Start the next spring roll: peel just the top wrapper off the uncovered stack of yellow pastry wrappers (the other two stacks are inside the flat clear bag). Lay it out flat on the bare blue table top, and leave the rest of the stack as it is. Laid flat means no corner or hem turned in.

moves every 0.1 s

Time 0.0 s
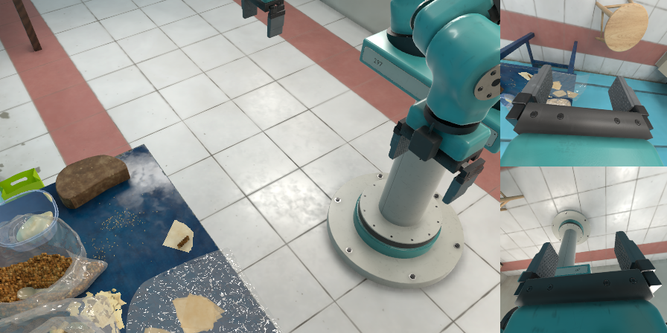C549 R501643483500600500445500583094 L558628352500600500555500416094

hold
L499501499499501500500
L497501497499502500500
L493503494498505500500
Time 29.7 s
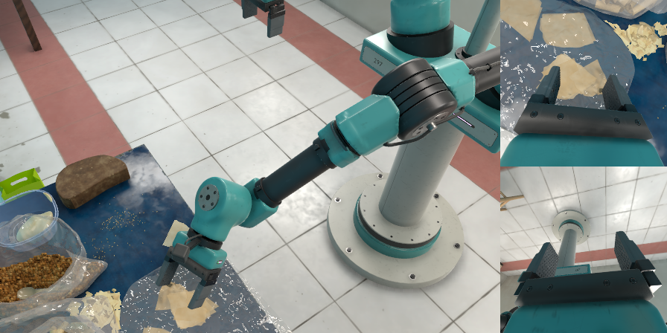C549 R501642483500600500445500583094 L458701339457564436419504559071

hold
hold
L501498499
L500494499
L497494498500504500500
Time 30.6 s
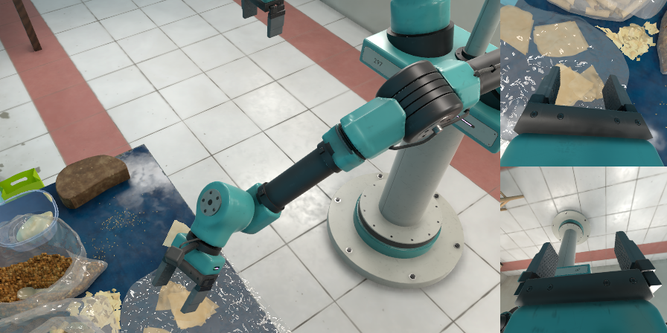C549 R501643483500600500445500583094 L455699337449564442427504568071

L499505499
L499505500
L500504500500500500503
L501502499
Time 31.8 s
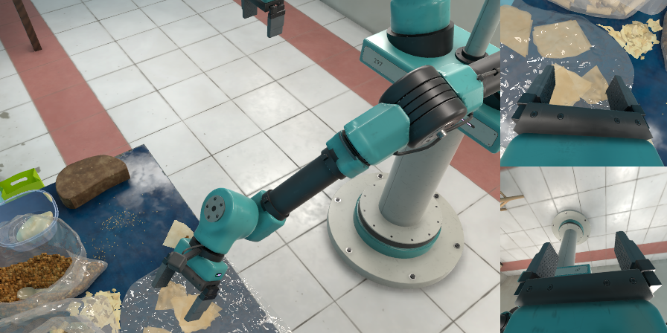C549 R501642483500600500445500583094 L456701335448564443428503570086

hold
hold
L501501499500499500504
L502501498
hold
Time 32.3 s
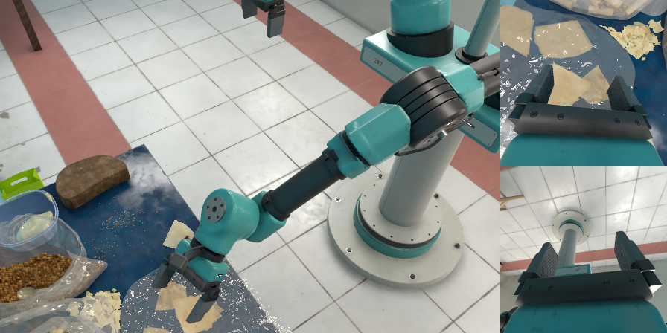C549 R501642483500600500445500583094 L457701335448564443428503569090

hold
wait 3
L501497500
L500493500500499500483
L498494503501497500500
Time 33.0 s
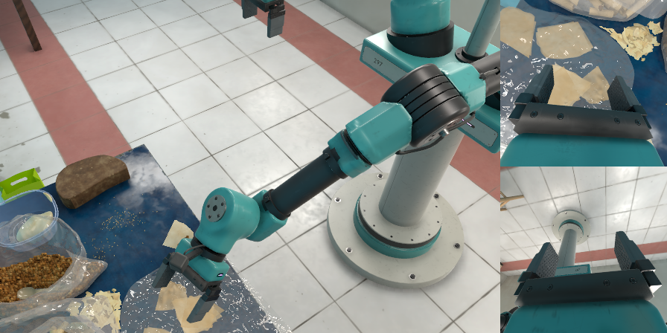C549 R501642483500600500445500583094 L457699335448564443427503569088

L496497507501496500469
L495498509500496500500
L494498509500495501470
L494499508501495501500
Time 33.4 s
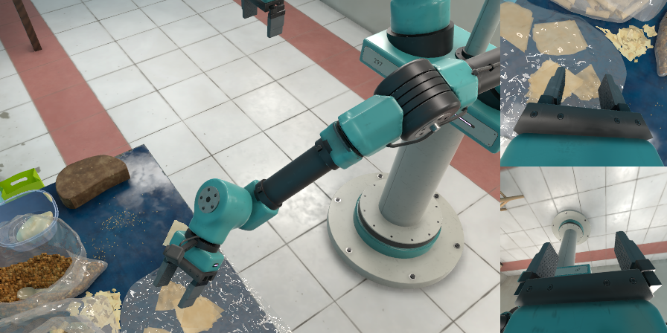C549 R501642483500600500445500583094 L455698338452564440423502564052

L495499507501495501471
L495498508500495501500
L495499508500495501500
L497502505
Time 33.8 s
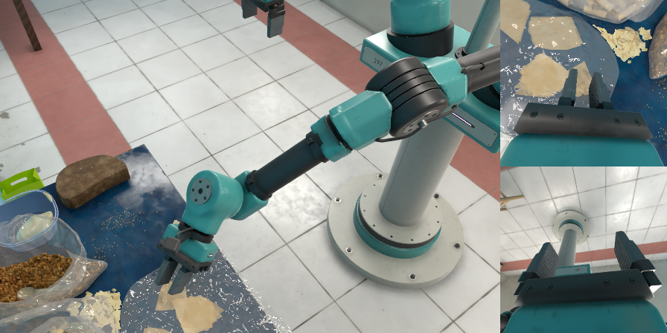C549 R501642483500600500445500583094 L453698342456564437419500558023

L499504501
L500504500
hold
hold
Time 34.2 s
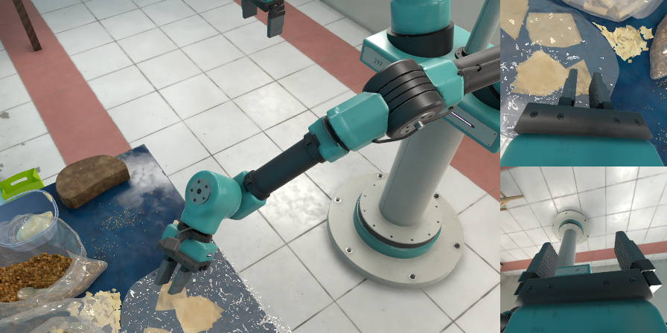C549 R501643483500600500445500583094 L453699342456564437418500557023

L500503500
L500506500
L500506500
L500503500
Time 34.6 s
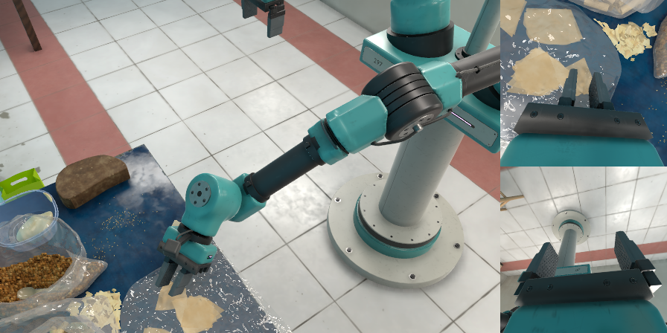C549 R501642483500600500445500583094 L453701342456564437418500557023

L500501500
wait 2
L500501500501500500490
L500501500501500500490
L500501500500500500491
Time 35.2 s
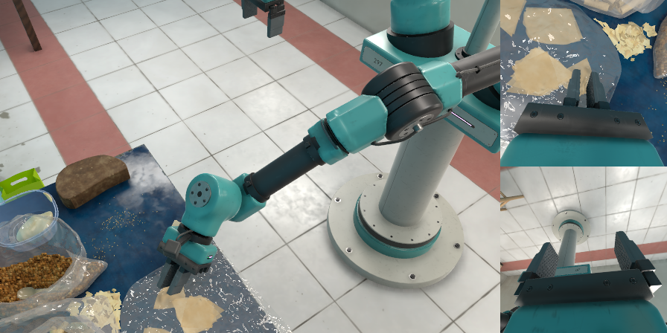C549 R501642483500600500445500583094 L453701342456564437418500557013

L500501500500500500493
L500501500500500500495
hold
hold
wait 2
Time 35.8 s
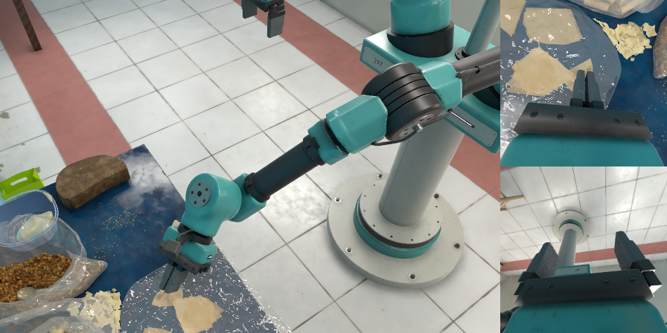C549 R501642483500600500445500583094 L453701342456564437418500557002

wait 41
L500500500
L500498500
L500496500
L500495500
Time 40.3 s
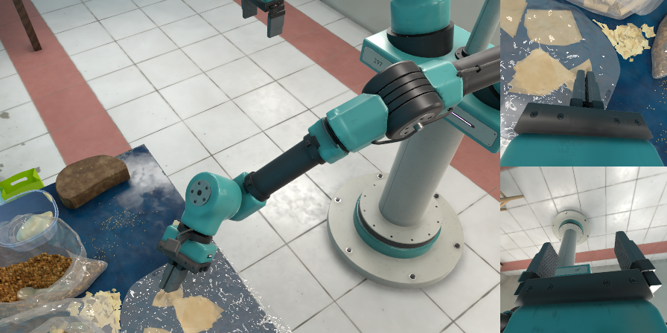C549 R501642483500600500445500583094 L453700342456564437418500557002

L500496500
hold
hold
hold
L498499503
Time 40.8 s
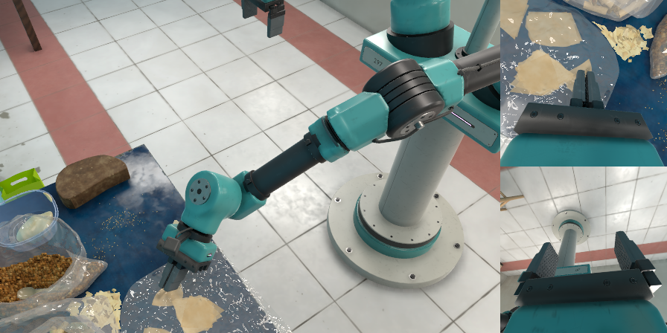C549 R501642483500600500445500583094 L453699342456564437418500557002

L495498507
L490496514
L486495520
L483495524
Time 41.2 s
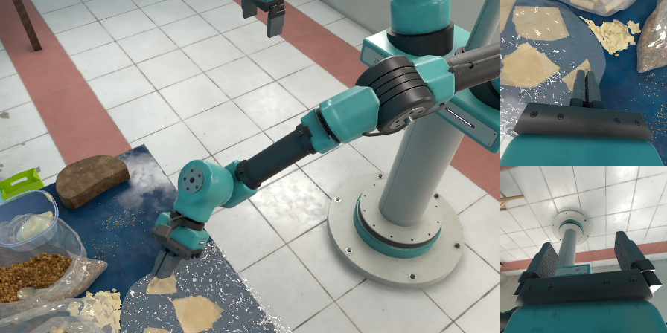C549 R501642483500600500445500583094 L448697349456564437418500557002

L482497525
L481499526500503500500
L480499528500507500500
L480500526499511500500
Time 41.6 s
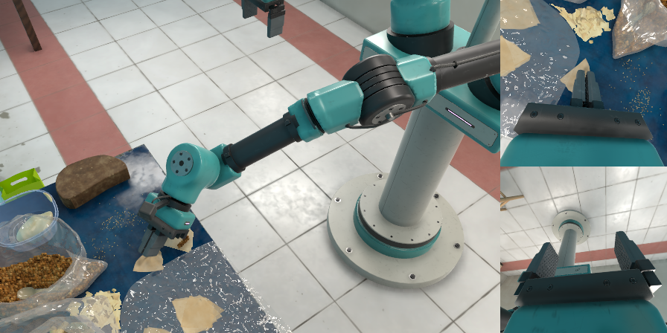C549 R501642483500600500445500583094 L439697361451564441423500563002

L481501525499514500500
L484504523500514500500
L487507521500513500500
L491509516500510500500
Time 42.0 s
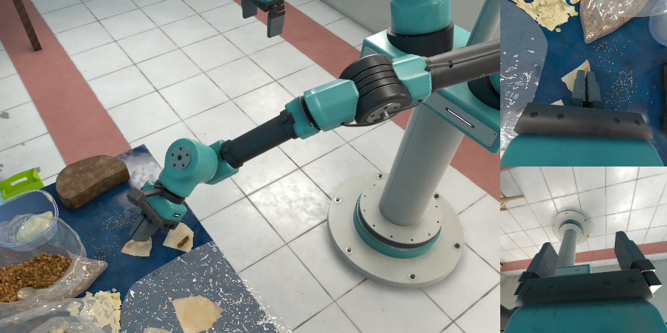C549 R501642483500600500445500583094 L433699371441564451436500577002

L495507509500506500500
L497505504500503500500
L498504502
hold
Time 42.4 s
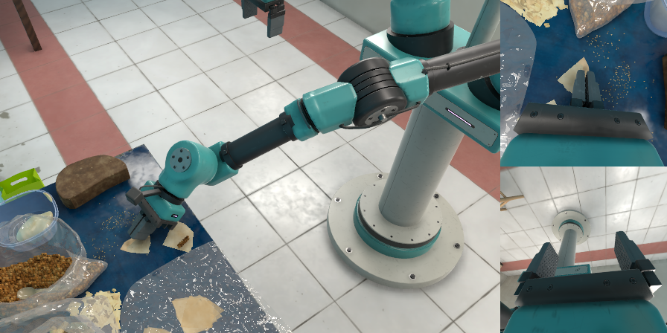C549 R501642483500600500445500583094 L432701372439564453440500580002

hold
hold
hold
hold
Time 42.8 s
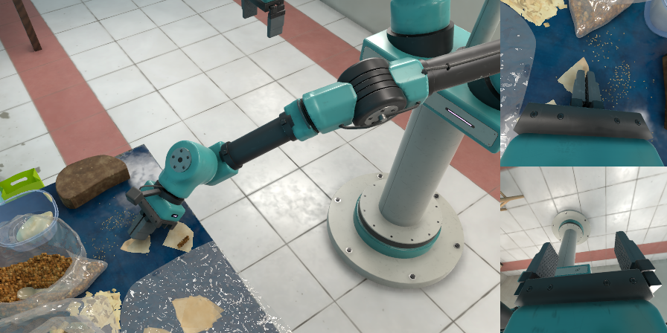C549 R501642483500600500445500583094 L432701373439564453440500580002

hold
L500501500501500500524
hold
L500501500500500500500
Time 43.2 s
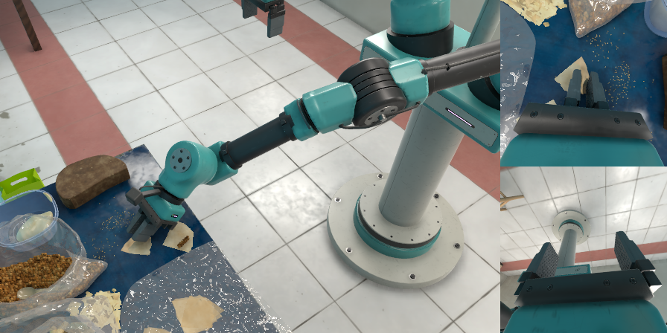C549 R501642483500600500445500583094 L432701373439564454440500580017

hold
hold
hold
L501500500
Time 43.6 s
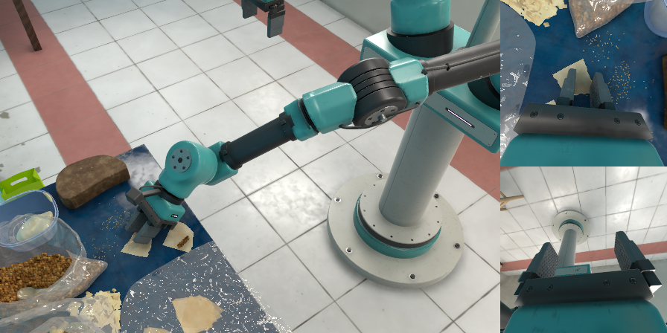C549 R501642483500600500445500583094 L432701373439564454440500580026

L501498500
L500494500
L501488501
L504481502500500500522
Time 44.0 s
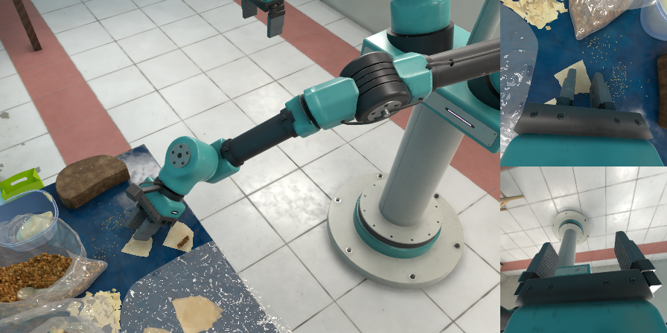C549 R501643483500600500445500583094 L433697373439564454439500580026

L507476505
L510473508500500500540
L513473510500500500534
L513476510500500500540
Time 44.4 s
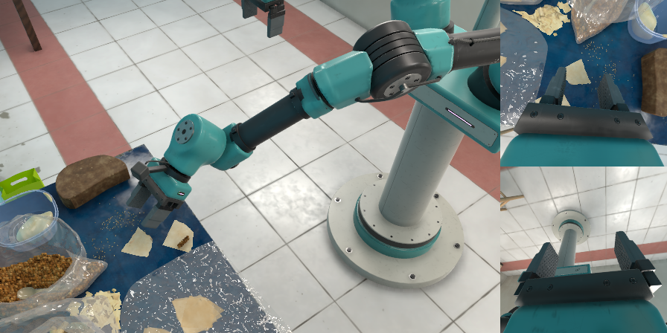C549 R501642483500600500445500583094 L437686376439564453439500579058

L511483508501500500540
L507491505
L504496502
hold
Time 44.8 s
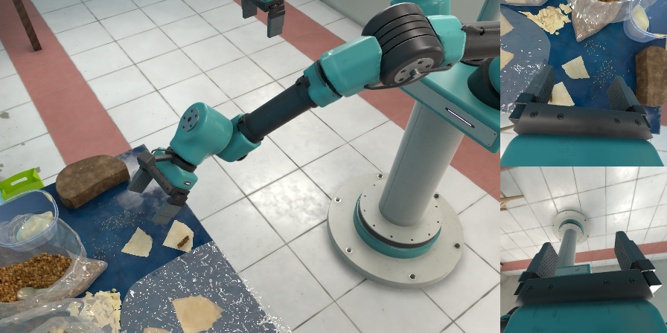C549 R501642483500600500445500583094 L440682378439564454439500579094

hold
hold
hold
hold
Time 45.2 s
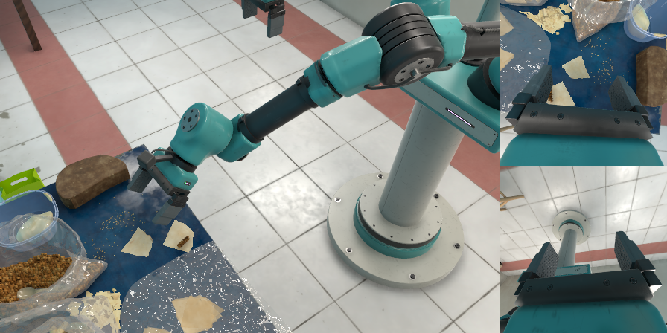C549 R501642483500600500445500583094 L440682378439564454439499579094

hold
hold
hold
hold
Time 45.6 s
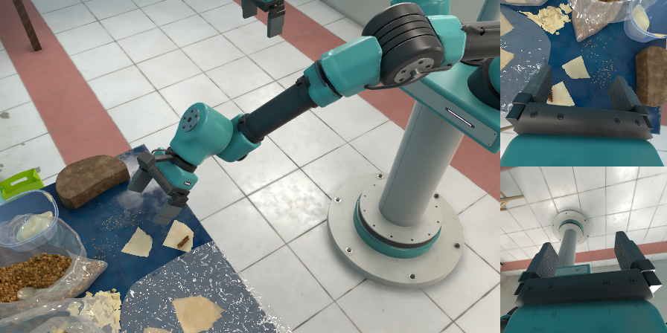C549 R501642483500600500445500583094 L440682378439564454439499579094

done
